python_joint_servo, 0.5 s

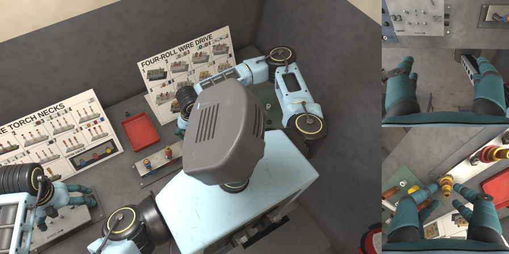R joints 81 34 -97 117 -102 83 -150, 369 -67 145, 0 0 -100, 58 81 -1, 27, tips 19 -21 131, 19 22 131, -19 22 131, -19 -21 131. L joints 63 125 -44 142 -63 91 -66, 244 375 333, 0 0 -100, 0 -100 0, 112, tips 19 66 131, 19 -66 131, -19 -66 131, -19 66 131. Torso joints 787. Base. Camera -88 165 1079, 45 -23 -86, -49 -87 -2
right.servo_j([1.419, 0.586, -1.697, 2.037, -1.779, 1.446, -2.616])
right.gripper.move(0.027)
right.move_thumb(0.019, -0.021, 0.131)
right.move_index(0.019, 0.022, 0.131)
right.move_middle(-0.019, 0.022, 0.131)
right.move_ring(-0.019, -0.021, 0.131)
left.servo_j([1.095, 2.180, -0.771, 2.479, -1.095, 1.595, -1.158])
left.gripper.move(0.112)
left.move_thumb(0.019, 0.066, 0.131)
left.move_index(0.019, -0.066, 0.131)
left.move_middle(-0.019, -0.066, 0.131)
left.move_ring(-0.019, 0.066, 0.131)
torso.move(0.787)
base.move(0.000, 0.000, 0.000)

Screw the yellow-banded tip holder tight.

right.servo_j([1.420, 0.585, -1.696, 2.034, -1.777, 1.447, -2.618])
right.gripper.move(0.018)
right.move_thumb(0.019, -0.017, 0.131)
right.move_index(0.019, 0.017, 0.131)
right.move_middle(-0.019, 0.017, 0.131)
right.move_ring(-0.019, -0.015, 0.131)
